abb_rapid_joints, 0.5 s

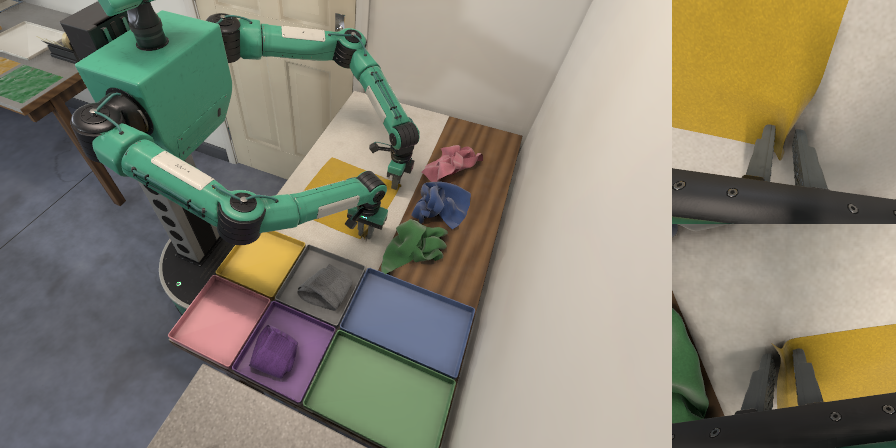R joints 79 7 -100 65 -95 75 -31, 666 17 14, 0 0 -100, -100 0 0, 19. L joints 79 37 -99 76 85 -73 -139, 681 261 14, 0 0 -100, 0 100 0, 19. Torso joints 621. Base. Camera 894 -695 1013, -26 56 -79, 91 42 0
T_ROB_R: MoveAbsJ [79.2,7.1,-100.3,64.7,-95.2,74.8,-30.6], vmax, fine, tool0;
T_ROB_R: g_MoveTo 19.1;
T_ROB_L: MoveAbsJ [79.0,36.9,-98.5,76.0,84.7,-73.3,-139.5], vmax, fine, tool0;
T_ROB_L: g_MoveTo 18.6;
Set_torso [621.0];
Set_base [0.0,0.0,0.0];

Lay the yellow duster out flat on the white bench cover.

T_ROB_R: MoveAbsJ [79.2,7.1,-100.3,64.6,-95.1,74.9,-30.7], vmax, fine, tool0;
T_ROB_R: g_MoveTo 7.1;
T_ROB_L: MoveAbsJ [78.9,36.9,-98.5,75.8,84.8,-73.3,-139.6], vmax, fine, tool0;
T_ROB_L: g_MoveTo 9.6;
Set_base [0.0,-0.1,0.0];
